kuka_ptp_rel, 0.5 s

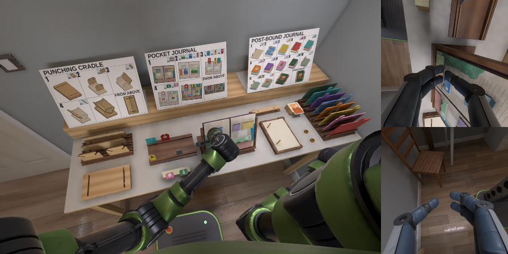R joints 66 -5 115 128 80 5, 59 -604 998, -71 -1 -71, 3 100 -4, 21, tips 0 -20 145, 12 18 147, -12 18 146. L joints -58 14 94 -41 -79 -120, 431 -183 958, 16 -5 -99, 99 6 16, 0, tips 0 6 146, 12 -8 147, -12 -8 147. Torso joints 712. Base. Camera 100 -15 1704, 52 -9 -85, -18 -98 0

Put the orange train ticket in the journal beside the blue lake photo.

L: PTP_REL {A1 0.83, A2 0.71, A3 -1.15, A4 0.31, A5 0.84, A6 -0.33}
L: GRIP(0.5)
